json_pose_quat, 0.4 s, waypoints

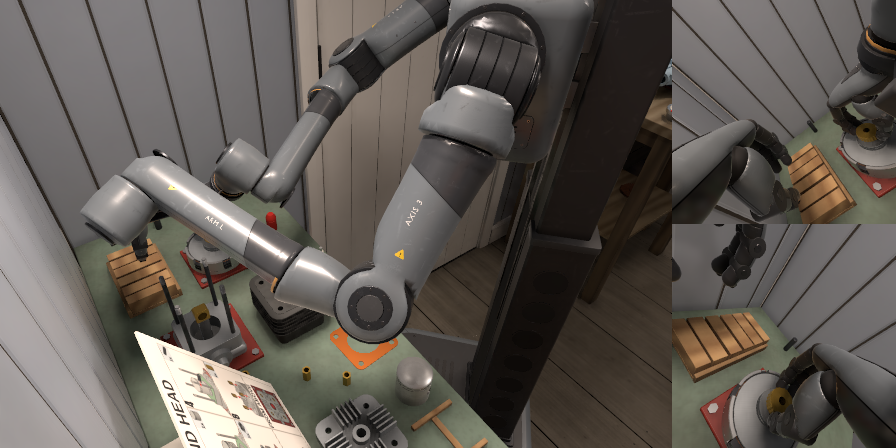R 541 140 79, 0 0 -100, 93 -36 0, 28, tips 16 23 123, 25 68 125, 6 68 124, -14 42 56. L 600 280 159, 13 -11 -99, -75 65 -17, 30, tips 17 -24 123, 26 -70 125, 6 -70 124, -13 -40 67. Base. Camera 103 783 743, 20 -72 -66, -97 -25 -2
{"right": {"position": [0.541, 0.140, 0.079], "rotation": [0.001, 0.826, 0.564, -0.001], "gripper": 0.028, "thumb": [0.016, 0.023, 0.123], "index": [0.025, 0.068, 0.125], "middle": [0.006, 0.068, 0.124], "ring": [-0.014, 0.042, 0.056]}, "left": {"position": [0.600, 0.280, 0.159], "rotation": [0.035, -0.414, 0.906, -0.077], "gripper": 0.030, "thumb": [0.017, -0.024, 0.123], "index": [0.026, -0.070, 0.125], "middle": [0.006, -0.070, 0.124], "ring": [-0.013, -0.040, 0.067]}, "base": [0.000, 0.000, 0.000]}

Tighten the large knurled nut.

{"right": {"rotation": [0.001, 0.825, 0.565, 0.000], "gripper": 0.036, "thumb": [0.016, 0.019, 0.124], "index": [0.026, 0.073, 0.125], "middle": [0.006, 0.072, 0.124], "ring": [-0.013, 0.042, 0.057]}, "left": {"position": [0.601, 0.280, 0.159], "rotation": [0.038, -0.409, 0.908, -0.078], "index": [0.025, -0.070, 0.125], "ring": [-0.014, -0.040, 0.067]}}
